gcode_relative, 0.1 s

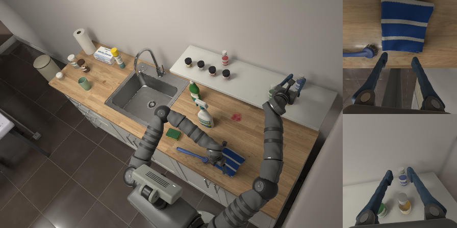R 860 -187 1437, 96 7 -28, 7 -100 0, 44. L 410 -14 983, 1 0 -100, -7 -100 0, 74. Camera 1 -478 2527, 28 51 -81, 65 -73 -23

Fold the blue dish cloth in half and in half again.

T2 G91 G1 X0.1 Y0.9 Z1.7 A0.0 B0.0 C0.0 S67.2
